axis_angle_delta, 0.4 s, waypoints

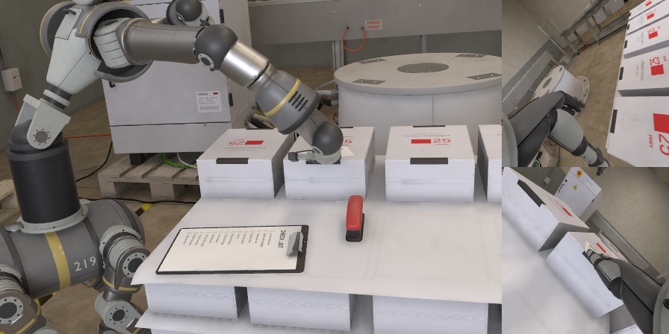R 578 -535 682, 14 18 -97, 59 77 23, 24, tips 46 87 62, 23 120 82, 4 128 86, -15 122 82, -33 101 74. L 590 -94 928, 0 0 -100, -100 0 0, 81, tips 13 10 103, 18 -89 104, 3 -89 105, -11 -90 102, -24 -88 86. Camera -294 -1655 1222, 48 81 -33, 84 -54 -9

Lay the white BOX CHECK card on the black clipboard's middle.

right position: -0.5 -0.4 -0.2; rotation: -0.74 0.68 0.04 0.7; gripper: 2.2; thumb: 0.0 0.0 0.0; index: 0.0 0.1 -0.1; middle: 0.1 -0.5 0.5; ring: 0.0 0.0 -0.1; little: 0.0 0.2 -0.3
left position: 0.0 -0.1 -0.1
